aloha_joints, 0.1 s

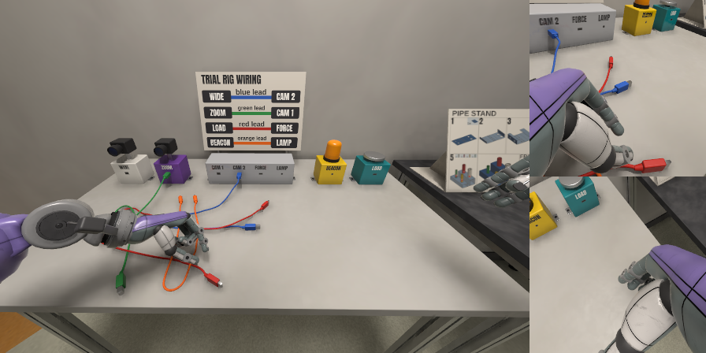R joints 124 89 -54 113 -77 98 -90, 418 -344 242, 5 66 -75, 61 -62 -50, 96, tips 15 -12 123, 21 106 124, 4 106 125, -13 107 122. L joints 105 78 -83 122 107 -35 22, 442 146 51, -24 -60 -76, -93 37 0, 7, tips 15 -31 124, 15 -62 126, 6 -44 74, -10 -40 66. Torso joints 329. Base. Camera 203 1 391, 85 1 -52, 1 -100 0
[1.838, 1.364, -1.449, 2.137, 1.860, -0.606, 0.388, 0.07, 0.015, -0.031, 0.124, 0.015, -0.062, 0.126, 0.006, -0.044, 0.074, -0.010, -0.040, 0.066, 2.162, 1.549, -0.950, 1.968, -1.351, 1.707, -1.577, 1.00, 0.015, -0.012, 0.123, 0.021, 0.106, 0.124, 0.004, 0.106, 0.125, -0.013, 0.107, 0.122, 0.329, 0.000, 0.000, 0.000]

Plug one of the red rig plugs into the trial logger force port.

[1.800, 1.363, -1.428, 2.089, 2.017, -0.665, 0.157, 0.07, 0.015, -0.032, 0.125, 0.015, -0.062, 0.126, 0.006, -0.044, 0.073, -0.010, -0.040, 0.066, 2.162, 1.549, -0.950, 1.968, -1.352, 1.708, -1.577, 1.00, 0.015, -0.012, 0.123, 0.021, 0.106, 0.124, 0.004, 0.106, 0.125, -0.013, 0.107, 0.122, 0.329, 0.000, 0.000, 0.000]
